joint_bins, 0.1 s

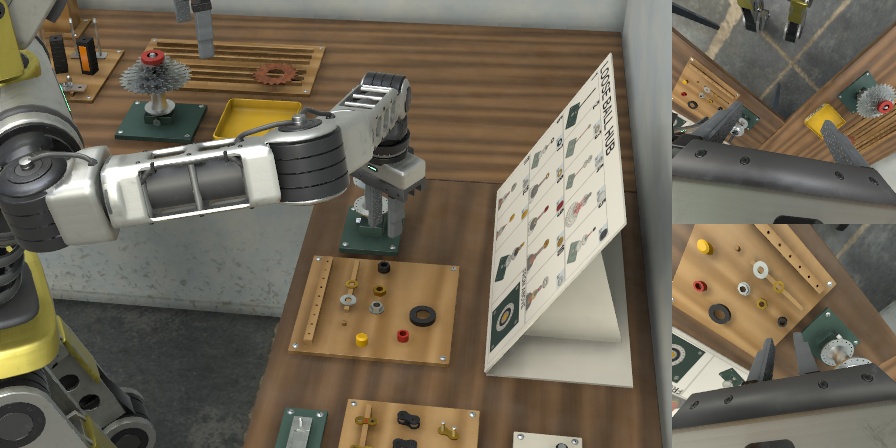R joints 100 24 -112 80 -78 74 -151, 511 -114 87, 0 0 -100, -41 91 0, 27. L joints 131 39 -94 114 128 -97 76, 319 121 324, 0 0 -100, 0 100 0, 110. Torso joints 433. Base. Camera 1 -1300 1046, 28 75 -60, 93 -36 -3

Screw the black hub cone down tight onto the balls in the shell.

123 128 127 126 126 125 123 62 128 128 128 128 128 128 128 255 128 128 128 128
